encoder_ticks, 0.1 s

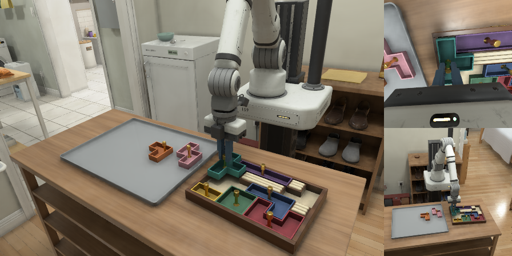R joints -8 31 117 1 32 12, 525 64 929, 0 1 -100, 8 100 1, 12. Torso joints 555. Base. Camera 1131 409 1378, -71 -54 -45, -58 81 -6
1960,2405,3376,2055,2407,2180,12,555,0,0,2048

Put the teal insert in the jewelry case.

1960,2411,3376,2055,2401,2180,6,555,0,0,2048
